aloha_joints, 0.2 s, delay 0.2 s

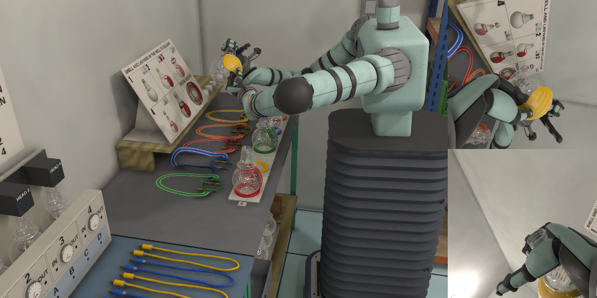R joints 40 27 -28 93 3 39 130, 501 -48 1226, -32 69 65, 93 9 36, 23, tips 13 -9 104, 16 29 61, 5 26 61. L joints 81 63 -94 115 89 36 117, 488 28 1144, 4 -83 55, -75 34 57, 0, tips 11 -31 104, 19 -44 106, 4 -45 106. Torso joints 286. Base. Camera 261 1410 1596, 18 -87 -47, -98 -18 -5
[1.414, 1.105, -1.644, 2.010, 1.555, 0.636, 2.045, 0.00, 0.011, -0.031, 0.104, 0.019, -0.044, 0.106, 0.004, -0.045, 0.106, 0.702, 0.463, -0.493, 1.625, 0.057, 0.684, 2.264, 0.29, 0.013, -0.009, 0.104, 0.016, 0.029, 0.061, 0.005, 0.026, 0.061, 0.286, 0.000, 0.000, 0.000]

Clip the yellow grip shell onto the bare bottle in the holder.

[1.401, 1.112, -1.647, 2.002, 1.516, 0.642, 2.070, 0.14, 0.013, -0.026, 0.104, 0.019, -0.052, 0.105, 0.004, -0.051, 0.105, 0.701, 0.463, -0.492, 1.628, 0.061, 0.679, 2.268, 0.30, 0.013, -0.009, 0.104, 0.017, 0.030, 0.057, 0.005, 0.027, 0.057, 0.286, 0.000, 0.000, 0.000]
